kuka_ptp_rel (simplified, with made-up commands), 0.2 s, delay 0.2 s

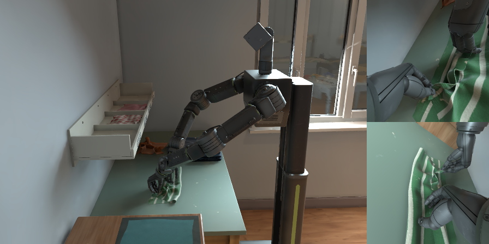R joints 70 19 -122 69 79 -25 6, 505 -70 18, -13 -19 -97, 56 80 -23, 30, tips 13 18 104, 18 60 105, 3 61 105, -10 61 102, -23 63 92. L joints 60 19 -100 57 60 -26 22, 586 69 31, -4 4 -100, -82 57 6, 0, tips 13 -32 106, 17 -42 105, 7 -40 106, -10 -38 102, -24 -40 92. Torso joints 828. Base. Camera 425 1528 867, 1 -95 -31, -100 -1 -2

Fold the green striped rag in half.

R: PTP_REL {A1 -0.04, A2 -0.02, A3 0.01, A4 -0.07, A5 0.05, A6 0.02, A7 -0.07}
R: GRIP(31.2)
L: PTP_REL {A1 -0.39, A2 0.70, A3 1.15, A4 0.89, A5 -5.15, A6 -1.69, A7 7.88}
L: GRIP(0.4)
